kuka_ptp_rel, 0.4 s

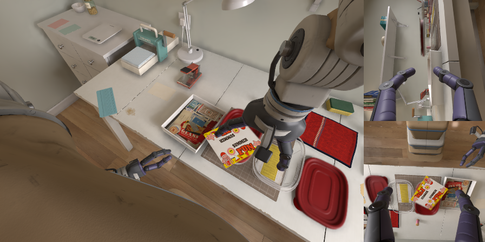R joints 115 -8 -89 98 -84 23 108, 284 -3 1050, 0 0 -100, 0 100 0, 126, tips 0 -74 146, 0 74 147. L joints -23 40 -62 89 51 37 31, 234 207 821, 86 -51 0, -1 -2 -100, 36, tips 0 27 146, 0 -26 147. Torso joints 530. Camera 76 41 1387, 46 30 -83, 55 -84 0

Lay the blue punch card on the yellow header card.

R: PTP_REL {A1 -0.02, A2 0.03, A3 -0.04, A4 -0.04, A5 0.01, A6 0.00, A7 -0.08}
L: PTP_REL {A1 -8.69, A2 -3.33, A3 11.88, A4 -7.23, A5 8.72, A6 3.10, A7 11.45}
L: GRIP(36.5)
